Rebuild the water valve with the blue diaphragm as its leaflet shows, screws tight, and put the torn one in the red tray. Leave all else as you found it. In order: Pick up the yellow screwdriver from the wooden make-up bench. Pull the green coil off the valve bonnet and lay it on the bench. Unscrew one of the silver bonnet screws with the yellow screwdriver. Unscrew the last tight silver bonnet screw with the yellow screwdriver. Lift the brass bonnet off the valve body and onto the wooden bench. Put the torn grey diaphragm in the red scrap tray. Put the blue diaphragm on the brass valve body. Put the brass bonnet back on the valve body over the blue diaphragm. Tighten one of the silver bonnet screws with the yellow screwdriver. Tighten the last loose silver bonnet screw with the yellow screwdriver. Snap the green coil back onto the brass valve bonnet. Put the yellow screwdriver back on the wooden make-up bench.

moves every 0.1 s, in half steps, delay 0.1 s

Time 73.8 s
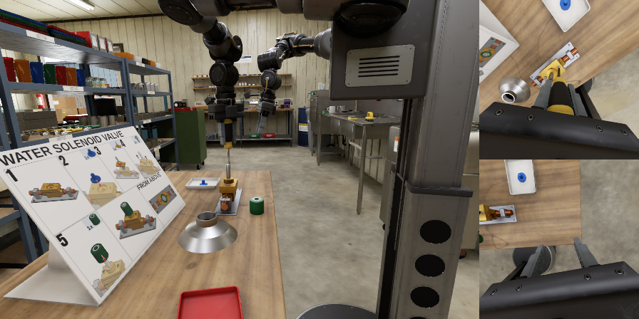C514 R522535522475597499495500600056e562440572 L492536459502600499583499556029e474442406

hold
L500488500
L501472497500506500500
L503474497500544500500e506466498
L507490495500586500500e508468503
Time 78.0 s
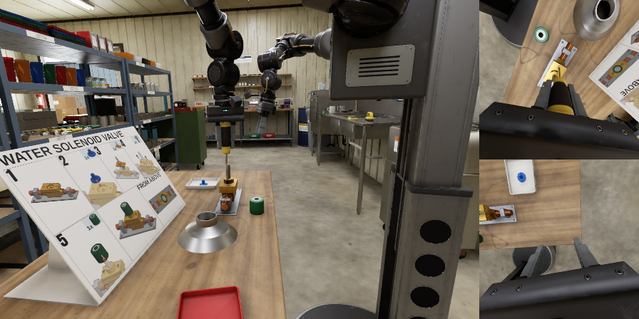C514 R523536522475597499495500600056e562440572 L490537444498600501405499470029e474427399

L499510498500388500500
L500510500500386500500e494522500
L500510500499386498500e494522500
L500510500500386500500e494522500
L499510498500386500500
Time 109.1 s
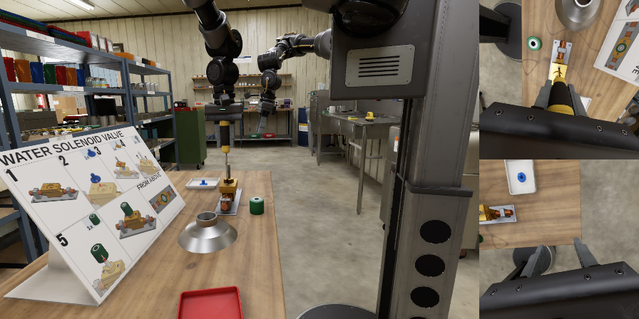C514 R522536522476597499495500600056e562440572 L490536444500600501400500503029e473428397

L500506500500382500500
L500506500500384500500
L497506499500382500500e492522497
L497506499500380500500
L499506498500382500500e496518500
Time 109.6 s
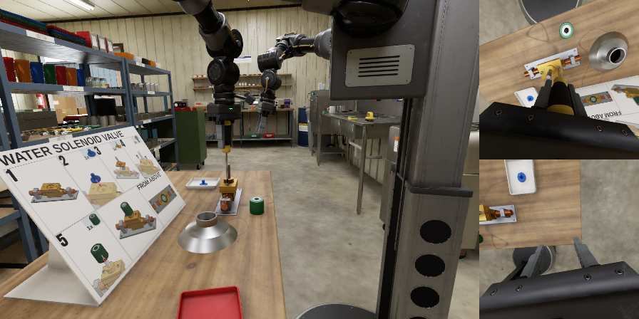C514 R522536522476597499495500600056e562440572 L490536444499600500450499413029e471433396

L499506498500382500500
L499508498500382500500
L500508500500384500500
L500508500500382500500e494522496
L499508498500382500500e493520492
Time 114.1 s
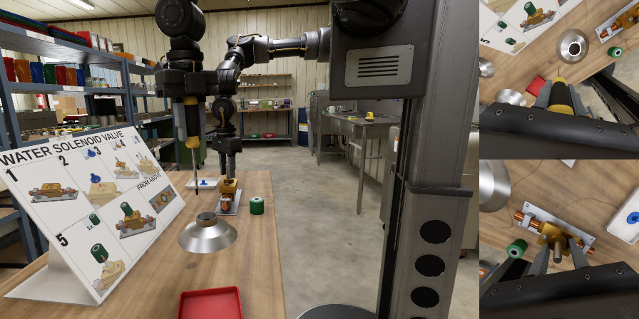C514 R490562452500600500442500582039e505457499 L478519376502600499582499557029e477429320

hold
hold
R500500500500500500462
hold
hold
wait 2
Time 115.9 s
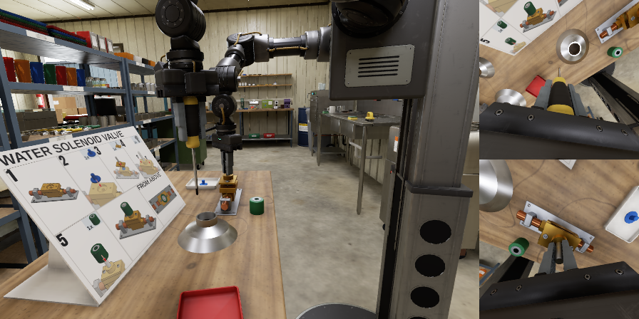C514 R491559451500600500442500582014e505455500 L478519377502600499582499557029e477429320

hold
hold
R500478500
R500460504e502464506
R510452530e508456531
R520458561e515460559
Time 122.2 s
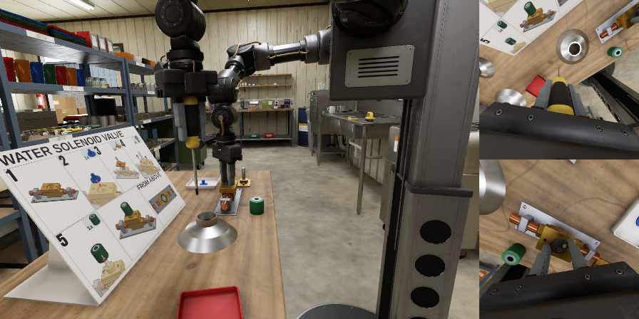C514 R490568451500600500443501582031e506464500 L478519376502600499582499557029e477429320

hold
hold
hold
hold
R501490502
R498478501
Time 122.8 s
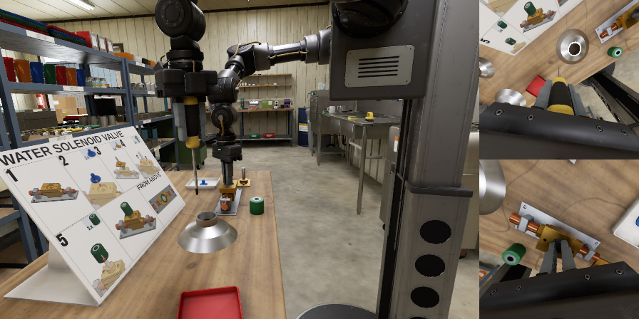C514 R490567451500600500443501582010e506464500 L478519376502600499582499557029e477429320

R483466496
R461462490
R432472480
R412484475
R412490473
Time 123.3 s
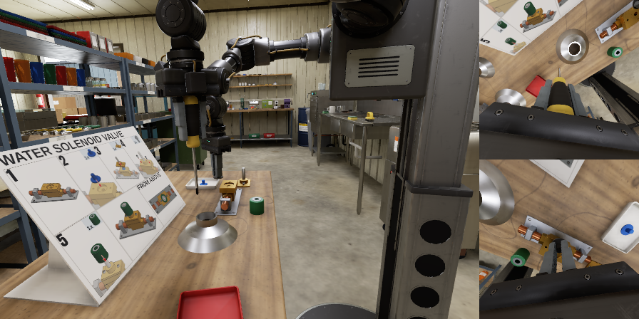C514 R480560448501600499443501582010e505459496 L478518377501600499582499557029e477429320

R421492474
R442496480
R463498489
R481498495
R495500498501500502500
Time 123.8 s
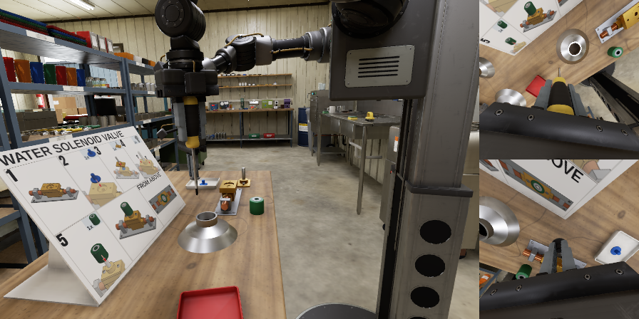C514 R463558443501600500443501582010e505461480 L478519376502600499582499557029e477429320

hold
R501500502
hold
hold
B500500503
B500500510
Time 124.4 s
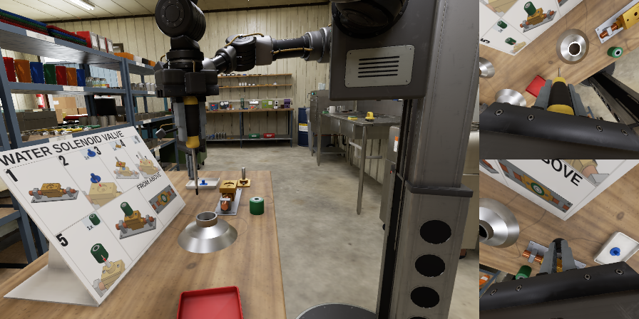C514 R463558443500600500443500582010e505461480 L478519376502600499582499557029e477429320

B500500521
R500498496 B500500532
L501500496 B500500542
B500500551
L501498498 B500500560
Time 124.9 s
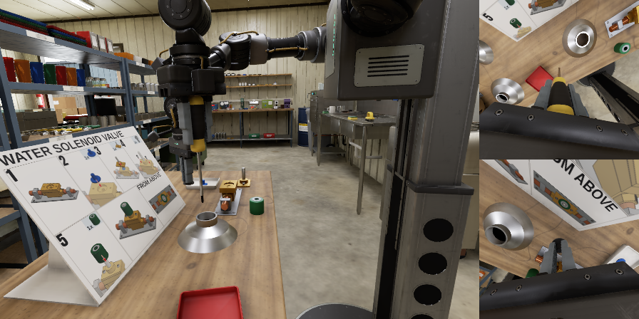C514 R461558428500600500434500575010e500461471 L483519363502600499575499566029e487429310

R502500500 B500500566
L504498499500498500500 B500500570
R502500498 B500500575
B500500577
B500500578
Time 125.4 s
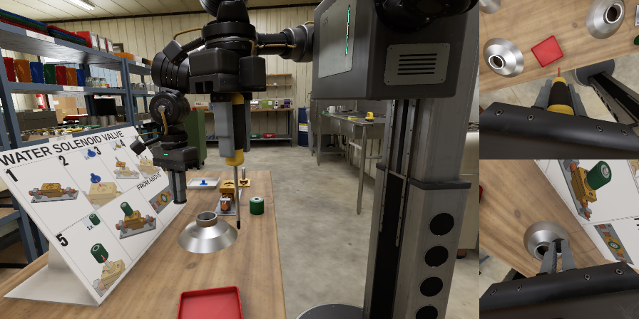C514 R464558392500600500416500555010e490461444 L502519336502600500554499584029e519429285

B500500577
B500500575
B500500569
B500500564
B500500558
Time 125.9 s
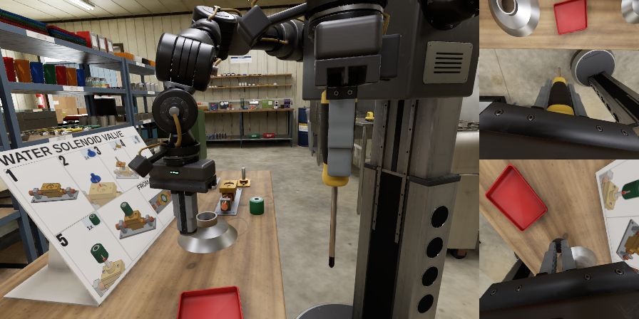C514 R477558356500600500404500529010e487461413 L529519313502600500528499596029e560429269

B500500550
R499500504 B500500540
L497500503 B500500531
B500500520
B500500509
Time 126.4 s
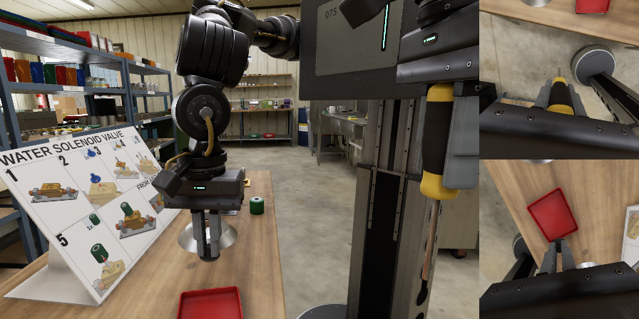C514 R488558338500600500401500514010e489461394 L547519304502600501513499599029e587429265

R496498503 L496498503500502500500
hold
R499500502
hold
hold
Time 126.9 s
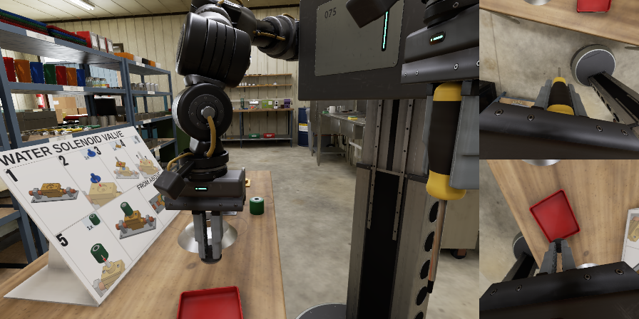C514 R488558337500600500401500513010e489461393 L547519304502600501513499599029e589429265

hold
hold
R503520499496500500500
R507544499493500501500
R512566499490500502500
R512576497488500503500
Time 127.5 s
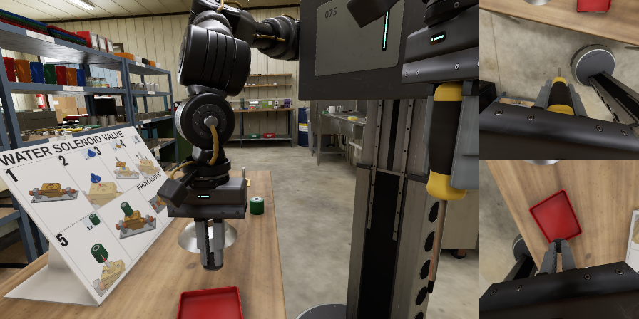C514 R489563337500600497401500513010e489465394 L547519304502600501513499599029e589429265

R511570496490500502500
R504552497
R501536498e511538505
R500524500e507528504
R499512502e503510504
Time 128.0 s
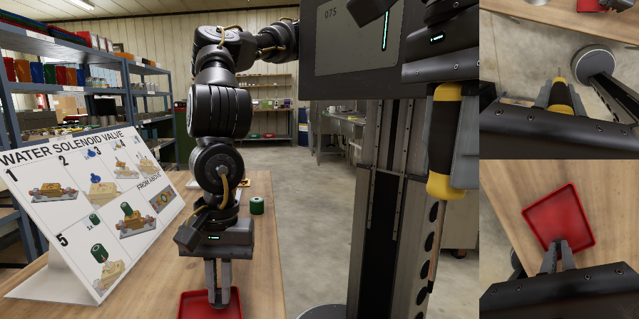C514 R491579336499600491401500513010e490478395 L547519304502600501513499599029e589429265

hold
hold
R500500500500500500525
hold
hold
hold
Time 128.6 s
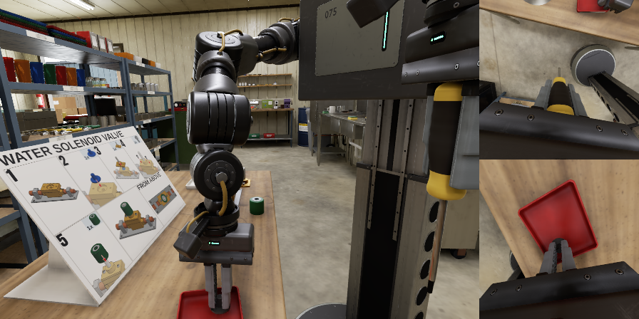C514 R491580337498600491401500513010e491479395 L547519304502600501513499599029e589429265

hold
hold
hold
hold
R502476501
R498452504
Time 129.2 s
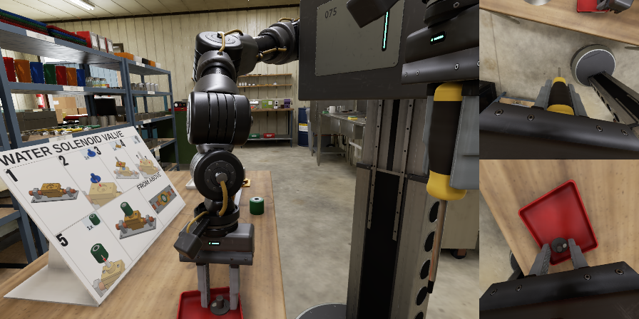C514 R491580337499600491401500513035e491479395 L547519304502600501513499599029e589429265

R480432517500504500500
R463422531503510499500
R446422543504514497500
R437430552504516497500e447440550
R434434557505516498500e452444552
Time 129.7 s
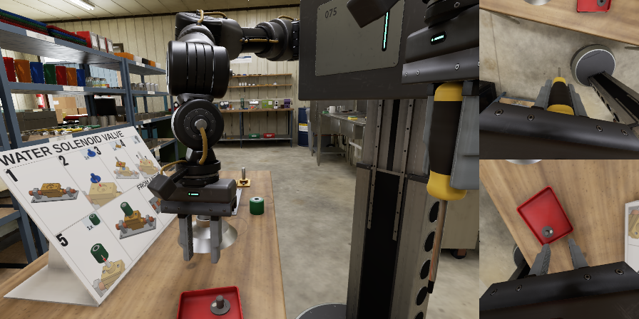C514 R482561344498600492402500521035e480467402 L547519304502600501513499599029e589429265

R434434557505516498500e456450550
R434432557505518498500
R433432556505518498500
R435434555504516497500
R433434554504516497500
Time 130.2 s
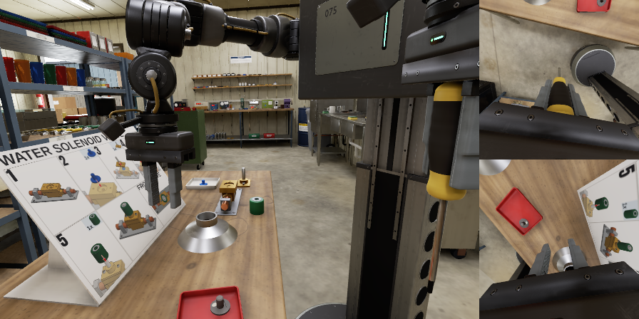C514 R465543359499600497407500536035e468453416 L547519304502600501513499599029e589429265

R437440552505516498500e486444538
R445448544504514500500e493446528
R462458533503510499500e495460524
R476472522503506499500
R488488510
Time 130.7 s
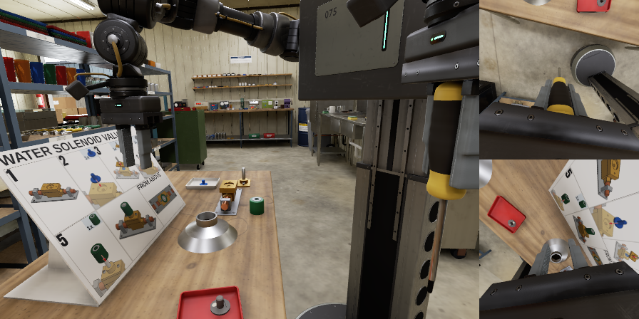C514 R451529370500600499412500547035e464440427 L547519304502600501513499599029e589429265

hold
hold
hold
hold
B500500495
B500500485
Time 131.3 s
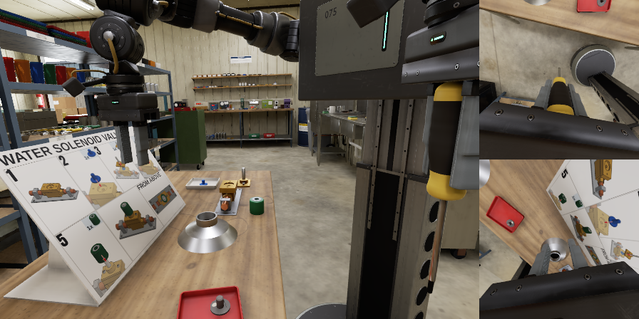C514 R450529371500600500412500547035e464439427 L547519304502600501513499599029e589429265

R499500502 B500500473
R497500505 L496498503 B500500462
L496498505 B500500453
B500500445
R499500502 B500500437
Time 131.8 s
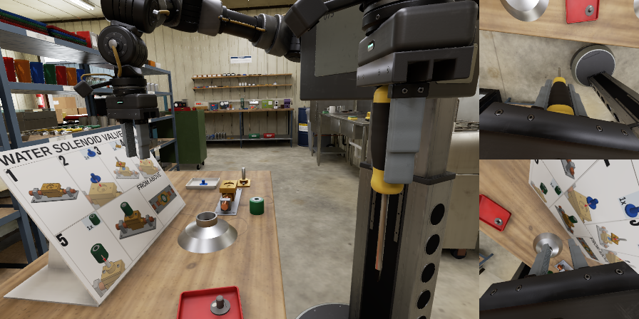C514 R445529387500600500418500557035e465439442 L535519310502600501524499597029e572429267

R499500502500502500500 B500500431
L500498502 B500500427
B500500424
R502498502 B500500422
R502498502 B500500423
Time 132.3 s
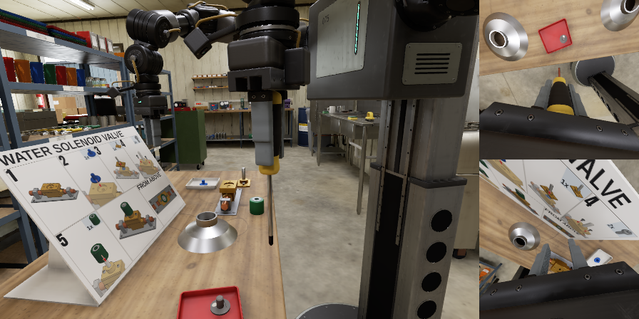C514 R442529428500600500436500577035e476439475 L508519330502600500549499587029e532429279

B500500423
B500500426
B500500433
B500500438
B500500446
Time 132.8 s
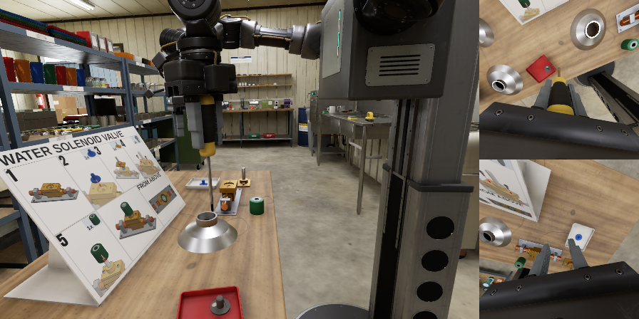C514 R451529471500600500460500592035e497439506 L486518358502600499571499570029e495429302

L501500498 B500500455
B500500465
R501500496 B500500475
B500500485
R499498496500498500500 L500500496
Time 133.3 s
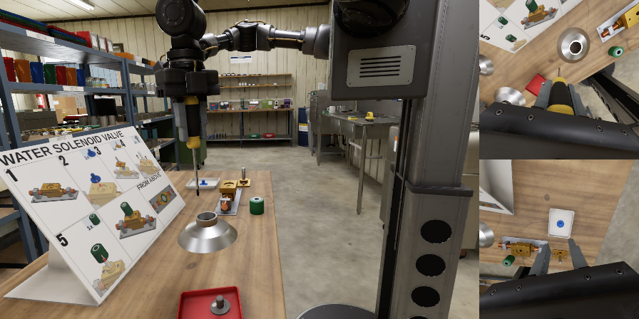C514 R461529493500600500475500597035e512439521 L478519376502600499581499558029e478429319

hold
hold
R500500500
hold
hold
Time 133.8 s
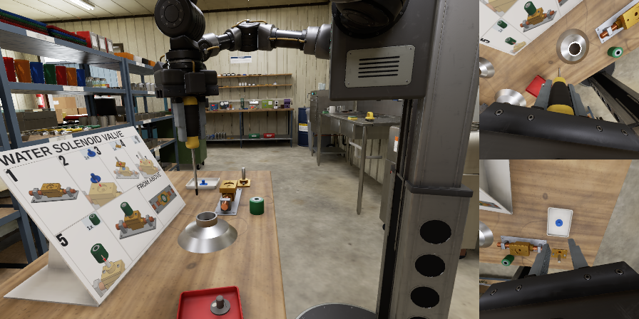C514 R462528494500600500475500597035e513439521 L478519376502600499582499557029e477429320

hold
hold
R502522499
R502550499
R499580498
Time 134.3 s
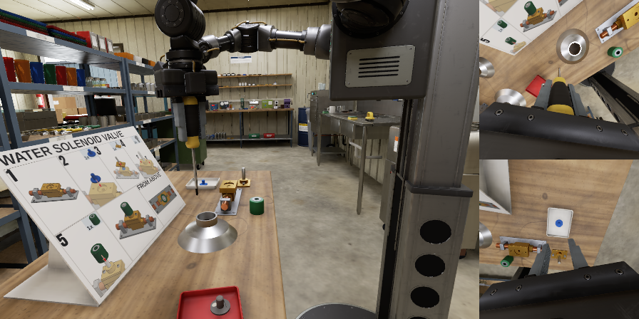C514 R462532494500600500475500597035e513440521 L478519376502600499582499557029e477429320

R499600498
R501610497
R504610499e494570485
R504606499
R506594498
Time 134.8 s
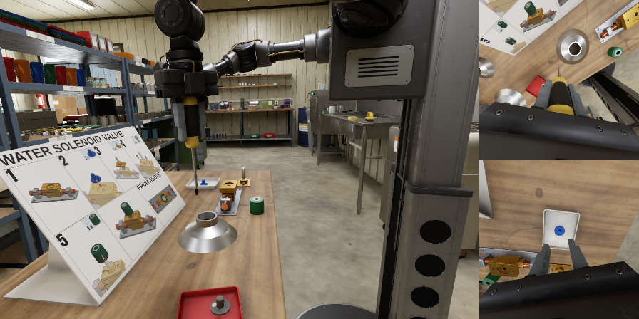C514 R462559493501600500475500597035e510458518 L477519376502600499582499557029e477429320

R504570499
R500544500
R498520501
R500506500
hold
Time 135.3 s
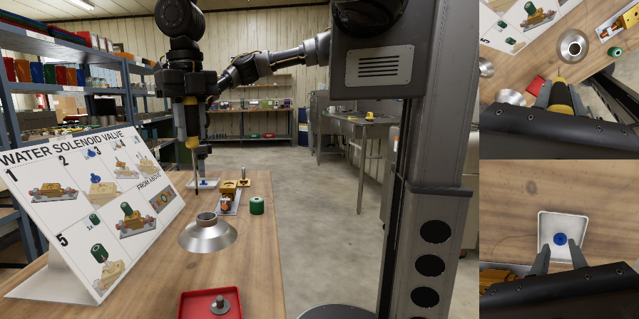C514 R462573493500600500475500597035e510470515 L478519376502600499582499557029e477429320

hold
hold
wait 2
R501518502
R502536506
R504540505
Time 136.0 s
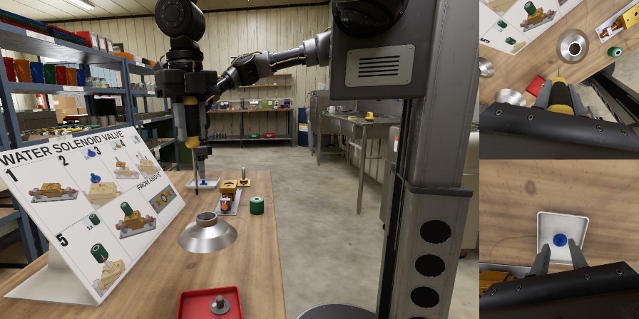C514 R462575493500600500475500597035e510471514 L478519376502600499582499557029e477429320

R501532504
R501518502
R500506500
hold
hold
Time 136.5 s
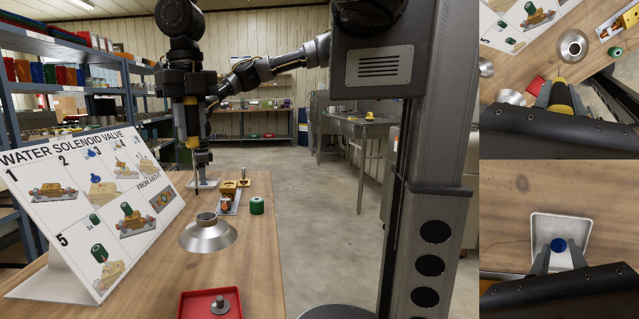C514 R462581494500600500475500597035e510477512 L478519376502600499582499557029e477429320

R500498500500500500465
hold
hold
hold
hold
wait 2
